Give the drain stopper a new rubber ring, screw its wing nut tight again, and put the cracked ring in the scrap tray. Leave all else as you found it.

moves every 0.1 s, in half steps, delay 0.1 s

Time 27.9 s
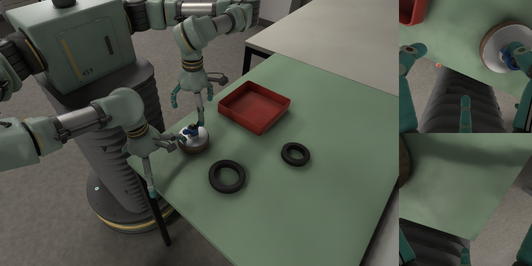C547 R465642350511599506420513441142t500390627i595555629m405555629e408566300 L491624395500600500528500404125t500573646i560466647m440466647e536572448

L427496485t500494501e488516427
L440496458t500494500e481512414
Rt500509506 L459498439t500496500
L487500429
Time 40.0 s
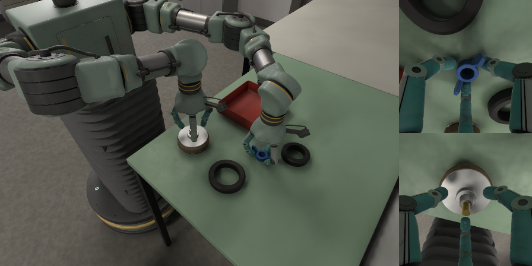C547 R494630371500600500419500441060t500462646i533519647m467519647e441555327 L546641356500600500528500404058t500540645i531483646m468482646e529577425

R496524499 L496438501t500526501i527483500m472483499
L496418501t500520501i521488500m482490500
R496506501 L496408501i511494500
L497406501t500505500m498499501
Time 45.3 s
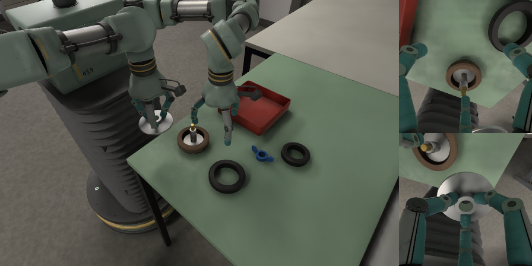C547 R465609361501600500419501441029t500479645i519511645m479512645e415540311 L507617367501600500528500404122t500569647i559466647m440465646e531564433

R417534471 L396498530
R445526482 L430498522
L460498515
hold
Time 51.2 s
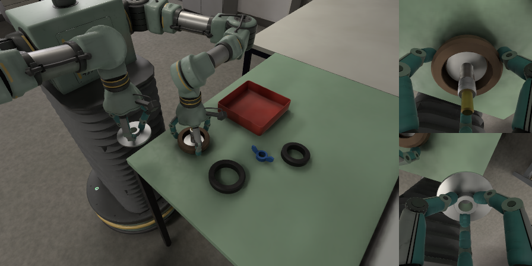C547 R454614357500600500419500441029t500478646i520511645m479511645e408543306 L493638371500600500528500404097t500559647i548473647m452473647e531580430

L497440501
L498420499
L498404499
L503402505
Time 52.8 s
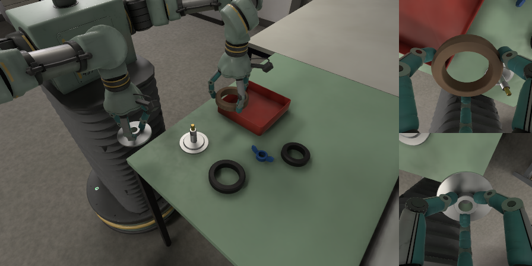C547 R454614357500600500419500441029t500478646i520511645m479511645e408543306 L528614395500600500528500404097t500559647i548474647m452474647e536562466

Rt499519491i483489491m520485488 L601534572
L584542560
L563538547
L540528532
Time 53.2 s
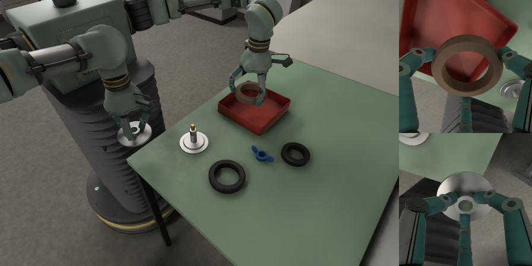C547 R454614357500600500419500441029t500478646i520511645m479511645e408543306 L544619406500600500528500404097t500559647i548474647m452474647e535565476

Rt499518491
L508502509
hold
hold
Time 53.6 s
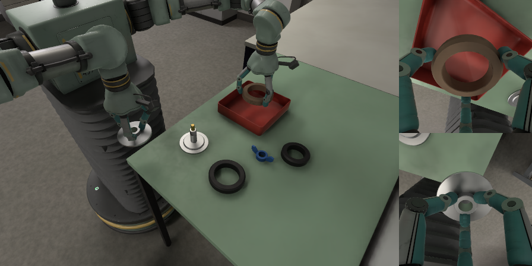C547 R454614357500600500419500441029t500478646i520511645m479511645e408543306 L548622409500600500528500404096t500559647i548474647m452474647e535566478

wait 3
L496496499
Rt499519491
L494494498
hold
Rt499518491 L496494499
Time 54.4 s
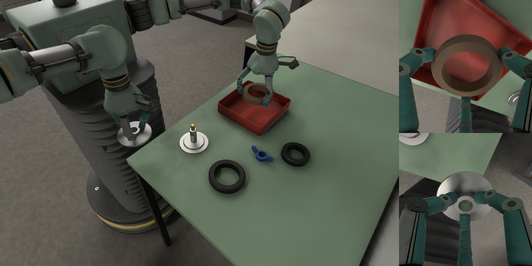C547 R454614357500600500419500441029t500478646i520511645m479511645e408543306 L548622409500600500528500404096t500559647i548474647m452474647e535566478

hold
hold
L496502501
Rt499519491 L494512505
L491528508
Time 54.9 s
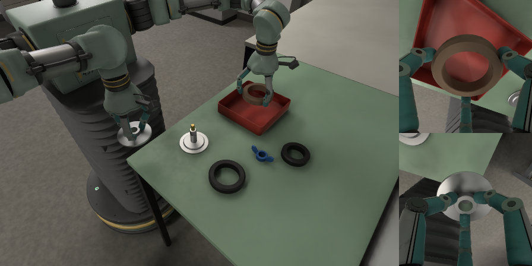C547 R454614357500600500419500441029t500478646i520511645m479511645e408543306 L548623408500600500528500404096t500559647i548474647m452474647e535566478

L493544510
Rt499518491 L493558508
L494564505
L495562503
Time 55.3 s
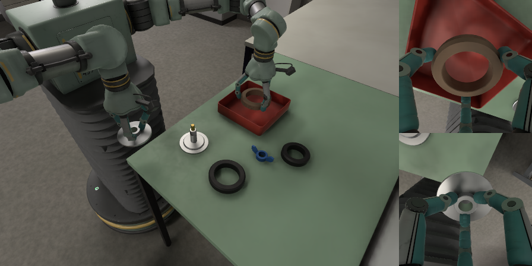C547 R454614357500600500419500441029t500478646i520511645m479511645e408543306 L547631410500600500528500404096t500559647i548474647m452474647e535571479

Rt499519491i484489491 L497552501
L497538501
L497524501
hold
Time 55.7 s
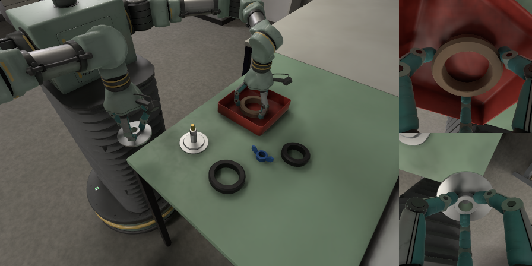C547 R454614357500600500419500441029t500478646i520511645m479511645e408543306 L547639410500600500528500404096t500559647i548474647m452474647e535574479

Rt499518491
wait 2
Rt499519490 Lt500491500i487507499m513506499
Lt500499500i500500501m500500501
Rt499519491 Lt500502500i501499500m499499500
Lt500503500i502499500m498499500
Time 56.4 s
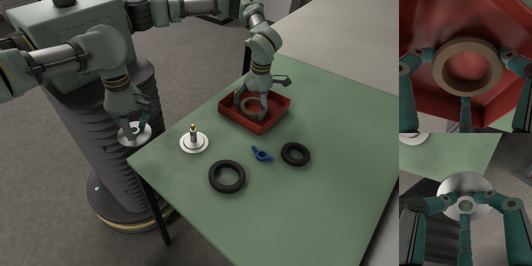C547 R454614357500600500419500441029t500478646i520511645m479511645e408543306 L547639410500600500528500404100t500561647i549473647m451473647e535575479

Rt499519490i482489490m521484487 Lt500504500i503499500m497498500
L497496501t500507500i507496500m492495500
Rt499519491 L498484499t500507500i510494500m490494500
L496470499i508494500
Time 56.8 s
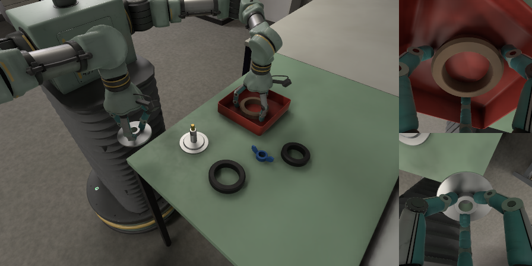C547 R454614357500600500419500441029t500479646i520511645m479511645e408543306 L547639410500600500528500404118t500569647i557468647m442468647e535575479

L495446496t500501500
L492428491
L486424470m500499500
L477432447
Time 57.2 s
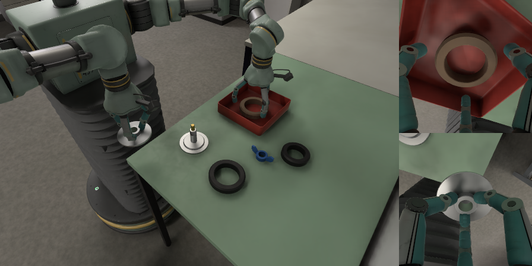C547 R454614357500600500419500441029t500478646i520511645m479511645e408543306 L547631409500600500528500404122t500569647i560466647m440466647e535571478

L465454413
L454472387
Rt499519491i483489491 L447486368
L445494361
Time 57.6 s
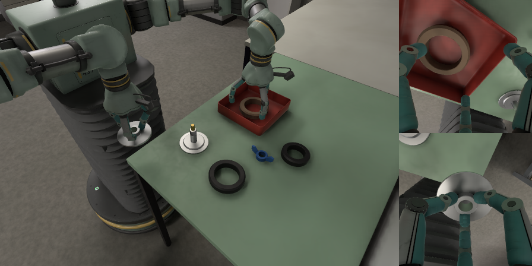C547 R454614357500600500419500441029t500478646i520511645m479511645e408543306 L541625394500600500528500404122t500569647i560466647m440466647e536568464

L444496360
L444498360
L444498360
L444498360
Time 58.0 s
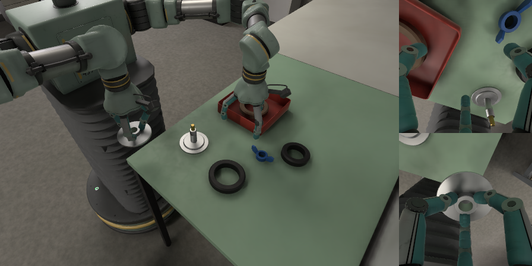C547 R454614357500600500419500441029t500478646i520511645m479511645e408543306 L533625373500600501528501404122t500569647i560466647m440466647e534567443

L444496358e456508356
L444496360
L446496365
L448498374
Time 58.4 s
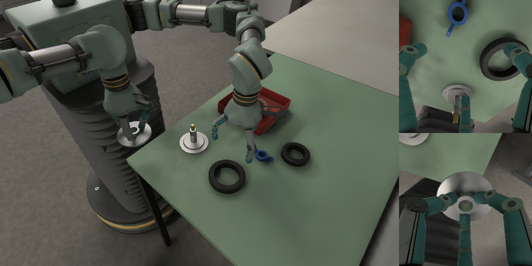C547 R454614357500600500419500441029t500478646i520511645m479511645e408543306 L524625349500600501528501404122t500569647i560466647m440466647e527568422

L457498398
L467498425
L480498456
hold
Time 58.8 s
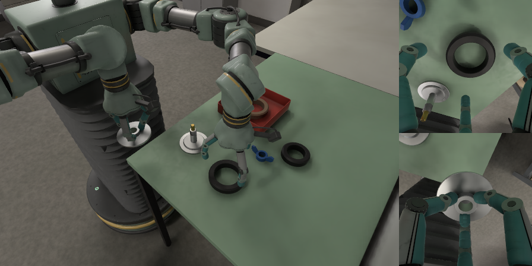C547 R454614357500600500419500441029t500478646i520511645m479511645e408543306 L519625337500600501528501404122t500569647i560466647m440466647e519568408

hold
Rt499519491i484489491m521485488
Rt499519491
Rt499519491
Rt499519491
Rt499519491
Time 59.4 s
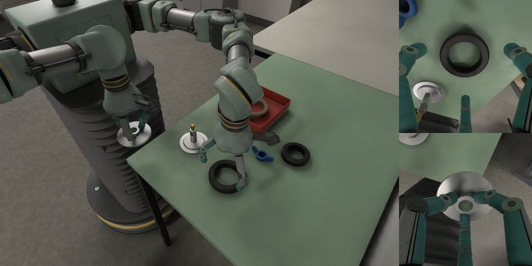C547 R454614357500600500419500441029t500478646i520511645m479511645e408543306 L519625337500600500528500404122t500569647i560466647m440466647e518568407

Rt499519491 L499498504
Rt499519491 L501498504
Rt499519491
Rt499518491 L499498504
Rt499518491 L499498504
Rt499519491
Rt499519491
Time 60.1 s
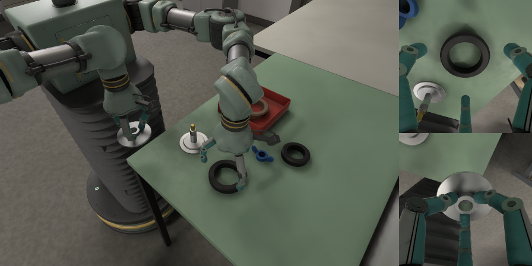C547 R454614357500600500419500441029t500478646i520511645m479511645e408543306 L519625337500600500528500404122t500569647i560466647m440466647e518568407

Rt499519491
Rt499519491 L497502503
Rt499519491 L495512503
Rt499518491i484489492 L494528505
Rt499518491 L492548504
Rt499519491 L494560505
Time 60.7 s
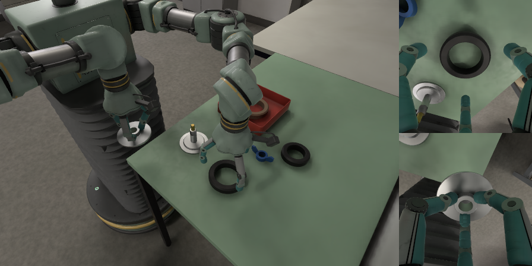C547 R454614357500600500419500441029t500478646i520511646m479511645e408543306 L519628337500600500528500404122t500569647i560466647m440466647e519570408

Rt499519491 L496564505
Rt499518491i484490491m520484488 L499556504
L499540504
Rt499518491m519485488 L497524503
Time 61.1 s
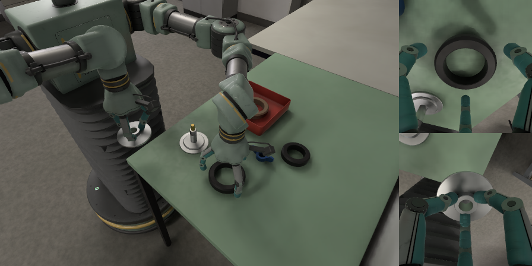C547 R454614357500600500419500441029t500478646i520511646m480511645e408543306 L518638337500600500528500404122t500569647i560466647m440466647e519576408

Rt499518491
Rt499518491m519484488
Rt499519491m520484488
hold
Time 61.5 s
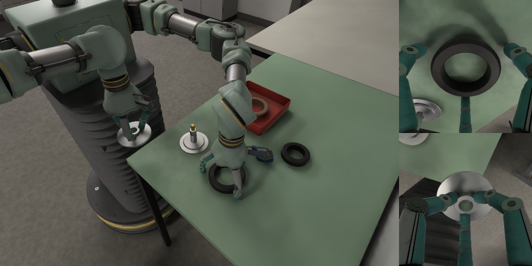C547 R454614357500600500419500441029t500478646i520511646m480511645e408543306 L518640337500600500528500404122t500569647i560466647m440466647e519577408

Rt499519491
Rt499518491
Lt500492500i494503500m507504500
Lt500488500i491505500m510506500
Rt499519491 Li491505500
Lt500494500i491505500m509505500
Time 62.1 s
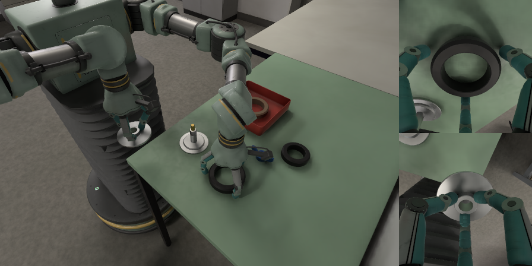C547 R454614357500600500419500441029t500478646i520511646m480511645e408543306 L518640337500600500528500404103t500559647i553470647m448470647e519577408

Rt499518491 Lt500496500i497502500m499500500
L499498502t500509500i497502500
Lt500501500i494504500m507505500
Rt499519491 Lt500488500i479512498m523513498
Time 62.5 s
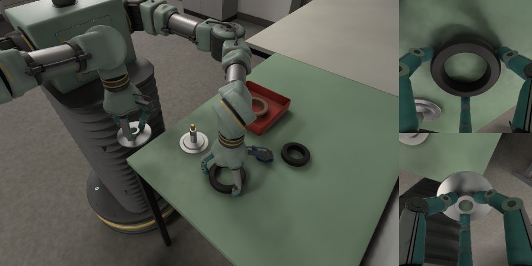C547 R454614357500600500419500441029t500478646i520511646m480511645e408543306 L518640337500600500528500404101t500561647i548473647m449471647e519577408

Lt500472497i466519492m537521492
Rt499518491 Lt500471497i464520491m538521491
hold
Lt500474497i466518491m535520491
Rt499519491 L497490501t500476498i468517493m533519493
L497480501t500479498i471515494m530517494
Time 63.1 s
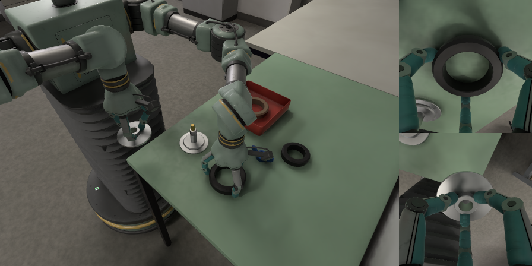C547 R454614357500600500419500441029t500478646i520511646m480511645e408543306 L518640337500600500528500404096t500559647i547474647m452472647e519577408

Rt499519491i483490492 L497460501t500481499i473514495m528516495
Rt499518491 L497436503t500482499i474513496m527516496
L496416505i475512496m526515496
L496402507t500483499i476512496m525515496
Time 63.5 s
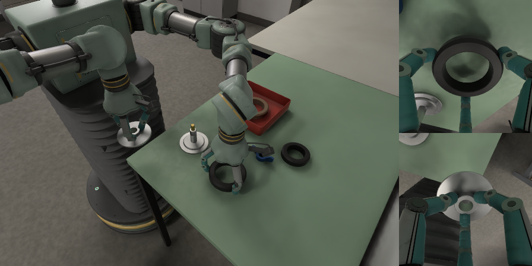C547 R454614357500600500419500441029t500478646i520511646m479511645e408543306 L518633337500600500528500404096t500559647i547474647m451473647e519572408

L486400519m525514496
Rt499518492i484490492m519485489 L471404537e511450525
Rt499518492 L453418561
Rt499518492 L438436583
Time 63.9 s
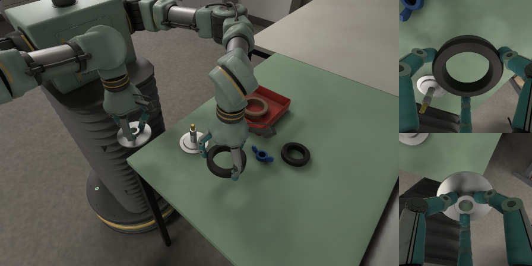C547 R454614357500600500419500441029t500478646i520511646m479511645e408543306 L515619341500600500528500404096t500559647i547474647m451473647e521564412

Rt499517492i484491492 L426456600t500484500i477511497m524514497
Rt499517492i485491492m518485489 L417476610
Rt499517492 L414490613
Rt499517492 L416500612
